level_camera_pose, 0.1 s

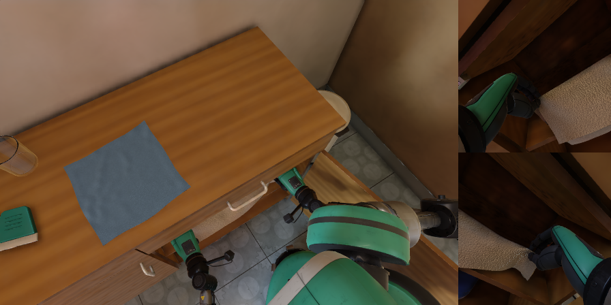R 167 1042 399, -31 84 45, -45 -54 71, 0, tips 17 41 123, 23 58 126, 4 55 126, -13 49 122, -28 51 110. L -162 1046 199, -26 85 46, 43 53 -73, 0, tips 17 -44 121, 23 -59 126, 4 -59 126, -12 -51 122, -28 -54 109. Camera 1518, -1 90 44, 100 1 0
R542760350469584545455446571000t500500500i500500500m500500500r500500500l500500500 L459761300474585546543553427000t500500500i500500500m500500500r500500500l500500500

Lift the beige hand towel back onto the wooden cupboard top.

R542760349469584545454445570000t502527486i497480492m501490495r500499500 L460761299t501478489i497519492m500511495r500499500
